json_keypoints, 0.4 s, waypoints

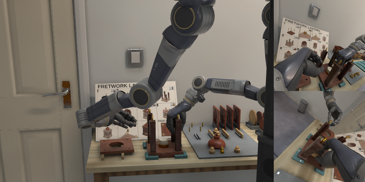R 425 -12 87, -1 0 -100, 49 87 0, 1, tips 15 39 124, 24 55 125, 7 56 125, -10 43 56, -22 42 51. L 502 167 146, -36 -79 -49, -83 51 -22, 11, tips 15 -34 124, 21 -60 126, 4 -60 125, -12 -60 122, -28 -62 109. Base. Camera -661 887 581, 82 -53 -21, -54 -84 -3
{"right": {"points": [426.0, -11.5, 206.5, 420.1, -20.9, 86.6, 430.5, -2.5, 86.5], "thumb": [15.4, 39.4, 124.1], "index": [24.1, 55.5, 125.3], "middle": [7.0, 55.7, 124.8], "ring": [-10.0, 43.1, 55.5], "little": [-21.8, 41.6, 51.0]}, "left": {"points": [544.9, 262.6, 204.4, 489.0, 175.1, 142.3, 514.7, 159.3, 149.1], "thumb": [15.1, -33.7, 124.3], "index": [21.0, -59.7, 125.8], "middle": [4.1, -59.6, 125.1], "ring": [-12.5, -60.2, 121.8], "little": [-27.8, -62.4, 109.4]}, "base": [0.0, 0.0, 0.000]}

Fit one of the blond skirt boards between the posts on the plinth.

{"right": {"points": [425.1, -11.6, 163.9, 419.5, -20.7, 44.0, 429.3, -3.3, 43.8], "thumb": [16.2, 52.9, 119.3], "index": [21.8, 47.5, 122.4], "middle": [5.4, 48.8, 121.9], "ring": [-10.1, 43.4, 55.3], "little": [-21.4, 41.6, 50.9]}, "left": {"points": [545.0, 262.6, 204.4, 489.3, 175.0, 142.3, 514.6, 159.4, 149.0], "thumb": [15.2, -33.8, 124.3], "index": [21.0, -59.6, 125.8], "middle": [4.1, -59.2, 125.6]}}
